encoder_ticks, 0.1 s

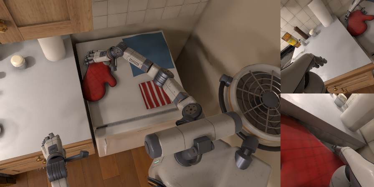R joints 52 36 -33 49 64 -59 -29, 597 -308 5, 0 -1 -100, 93 38 -1, 96, tips 13 -23 118, 25 134 107, 4 140 114, -16 136 106, -38 123 85. L joints 88 65 -78 107 87 -64 8, 472 192 182, 0 0 -100, -82 57 0, 96, tips 15 12 123, 21 -106 124, 4 -106 125, -13 -107 122, -28 -104 102. Torso joints 581. Camera 228 232 1252, 7 -38 -92, -86 -48 14
2640,2455,1675,2611,2772,1379,1716,96,13,-23,118,25,134,107,4,140,114,-16,136,106,-38,123,85,3049,2784,1161,3266,3039,1324,2142,96,15,12,123,21,-106,124,4,-106,125,-13,-107,122,-28,-104,102,581

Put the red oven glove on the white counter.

2637,2448,1675,2594,2774,1390,1703,96,4,-20,117,25,136,106,4,140,113,-16,136,106,-38,124,84,3050,2782,1161,3264,3039,1323,2143,96,15,12,123,21,-106,124,4,-106,125,-13,-107,122,-28,-104,102,581
